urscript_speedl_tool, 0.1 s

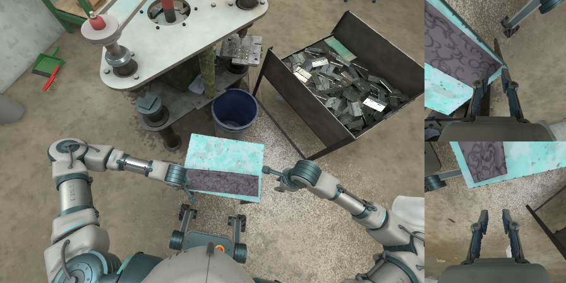R 278 744 94, 0 100 -2, 33 2 94, 29. L -132 824 104, -2 100 -1, -82 -2 -57, 26. Base. Head 10 69. Camera 1350, 0 93 36, 100 0 0

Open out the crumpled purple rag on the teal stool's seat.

speedl(in_tool([0.000, 0.000, 0.000, 0.00, 0.00, 0.00]), a=5) # right
rq_move(177) # right
speedl(in_tool([-0.003, -0.017, 0.050, -0.12, -0.09, -0.08]), a=5) # left
rq_move(187) # left
set_base([0.000, 0.000, 0.00])
set_head([0.00, 0.00])
